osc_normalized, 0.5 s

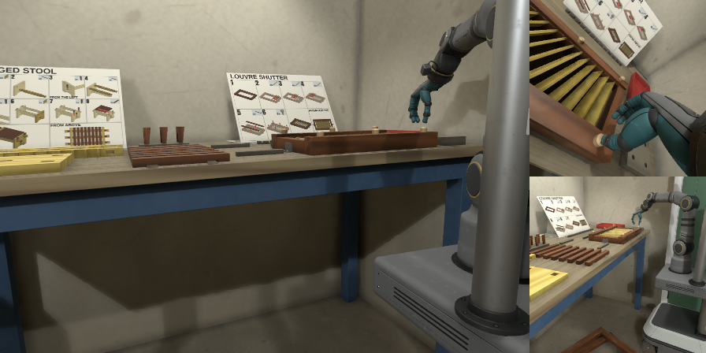R 444 -144 881, 1 0 -100, 100 -9 1, 31, tips 13 18 105, 17 61 106, 3 61 105. Base. Camera -389 582 893, 94 -29 -17, -30 -95 -2

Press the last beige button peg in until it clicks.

[-0.024, -0.002, -0.124, 0.000, 0.000, 0.000, 0.24, 0.000, 0.000, 0.000, 0.000, 0.000, 0.000, 0.000, 0.000, 0.000, 0.000, 0.000, 0.000]
